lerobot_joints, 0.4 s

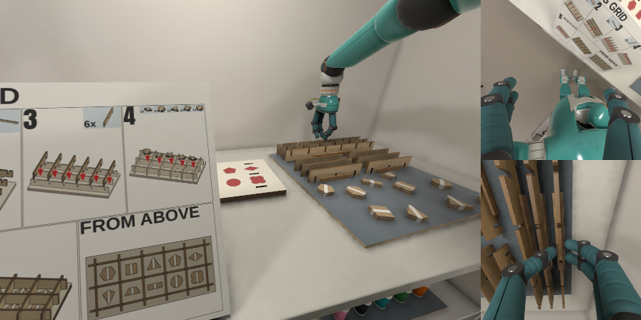R joints 73 83 -101 33 128 -70 -10, 388 -746 77, -3 -6 -100, 86 -51 0, 12, tips 0 -15 145, 12 14 147, -12 14 147. L joints 119 65 -52 107 -54 115 -8, 339 154 454, 0 0 -100, 0 -100 0, 126, tips 0 75 145, 12 -74 147, -12 -74 147. Torso joints 466. Base. Head -46 25. Camera 172 -66 267, 63 -65 -42, -72 -70 0
{"right_j1.pos": 72.7, "right_j2.pos": 83.1, "right_j3.pos": -101.2, "right_j4.pos": 32.9, "right_j5.pos": 127.9, "right_j6.pos": -69.7, "right_j7.pos": -9.6, "right_grip.pos": 10, "right_thumb_x.pos": 0.0, "right_thumb_y.pos": -15.2, "right_thumb_z.pos": 145.5, "right_index_x.pos": 11.5, "right_index_y.pos": 14.0, "right_index_z.pos": 147.1, "right_middle_x.pos": -11.5, "right_middle_y.pos": 14.0, "right_middle_z.pos": 147.1, "left_j1.pos": 118.6, "left_j2.pos": 65.0, "left_j3.pos": -52.0, "left_j4.pos": 107.2, "left_j5.pos": -53.9, "left_j6.pos": 115.2, "left_j7.pos": -8.3, "left_grip.pos": 100, "left_thumb_x.pos": 0.0, "left_thumb_y.pos": 75.1, "left_thumb_z.pos": 145.4, "left_index_x.pos": 11.5, "left_index_y.pos": -74.1, "left_index_z.pos": 146.5, "left_middle_x.pos": -11.5, "left_middle_y.pos": -74.1, "left_middle_z.pos": 146.5, "t1.pos": 465.8, "forward.pos": 0.0, "left.pos": 0.0, "turn_left.pos": 0.0, "pan.pos": -45.7, "tilt.pos": 25.1}

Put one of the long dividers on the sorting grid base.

{"right_j1.pos": 70.9, "right_j2.pos": 81.8, "right_j3.pos": -100.5, "right_j4.pos": 31.8, "right_j5.pos": 128.6, "right_j6.pos": -68.7, "right_j7.pos": -10.0, "right_grip.pos": 9, "right_thumb_x.pos": 0.0, "right_thumb_y.pos": -15.1, "right_thumb_z.pos": 145.5, "right_index_x.pos": 11.5, "right_index_y.pos": 13.8, "right_index_z.pos": 146.6, "right_middle_x.pos": -11.5, "right_middle_y.pos": 13.8, "right_middle_z.pos": 146.6, "left_j1.pos": 118.5, "left_j2.pos": 65.0, "left_j3.pos": -52.0, "left_j4.pos": 107.2, "left_j5.pos": -53.9, "left_j6.pos": 115.2, "left_j7.pos": -8.3, "left_grip.pos": 100, "left_thumb_x.pos": 0.0, "left_thumb_y.pos": 75.1, "left_thumb_z.pos": 145.4, "left_index_x.pos": 11.5, "left_index_y.pos": -74.1, "left_index_z.pos": 146.5, "left_middle_x.pos": -11.5, "left_middle_y.pos": -74.1, "left_middle_z.pos": 146.5, "t1.pos": 465.8, "forward.pos": -0.1, "left.pos": 0.0, "turn_left.pos": 0.0, "pan.pos": -45.7, "tilt.pos": 25.0}
